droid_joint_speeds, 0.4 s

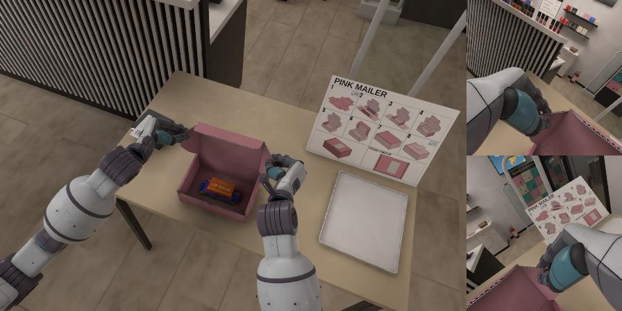R joints 42 28 -24 109 11 -59 97, 820 -149 204, 57 63 -53, 75 -67 0, 0, tips 21 46 152, 30 65 155, 6 65 154. L joints 37 23 -20 113 2 -65 99, 799 154 205, 63 -57 -53, -66 -75 1, 0, tips 21 -46 153, 29 -65 155, 5 -65 154. Torso joints 529. Base. Camera 290 -219 993, 52 20 -83, 40 -92 3

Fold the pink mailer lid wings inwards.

[-0.11, -0.32, -0.08, 0.17, -0.83, -0.51, 0.42, 1.00, 0.000, 0.000, 0.000, 0.000, 0.000, 0.000, 0.000, 0.000, 0.000, -0.06, -0.35, -0.16, 0.08, -0.86, -0.48, 0.37, 1.00, 0.000, 0.000, 0.000, 0.000, 0.000, 0.000, 0.000, 0.000, 0.000, 0.000, 0.000, 0.000, 0.000]
